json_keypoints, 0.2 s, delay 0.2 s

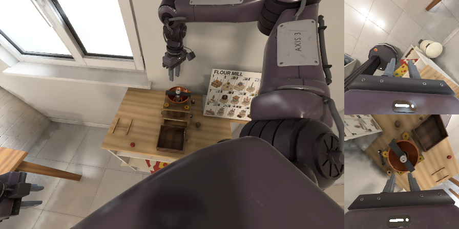R 536 -323 300, 0 0 -100, -29 96 0, 34. L 365 340 212, 1 0 -100, 98 -17 1, 35. Base. Head -33 56. Camera 116 -37 713, 47 -30 -83, -54 -84 0
{"right": {"points": [536.4, -322.5, 420.4, 544.1, -348.6, 300.4, 528.5, -296.4, 300.4]}, "left": {"points": [364.3, 340.3, 331.6, 391.9, 335.5, 211.7, 338.1, 344.9, 211.4]}, "base": [0.0, 0.0, 0.000], "head": [-0.572, 0.977]}

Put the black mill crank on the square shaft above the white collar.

{"right": {"points": [551.4, -369.7, 389.9, 559.5, -395.5, 269.8, 543.1, -343.5, 269.9]}, "left": {"points": [363.8, 340.1, 331.8, 391.3, 335.4, 211.9, 337.5, 344.8, 211.6]}, "base": [0.1, 0.2, 0.000]}
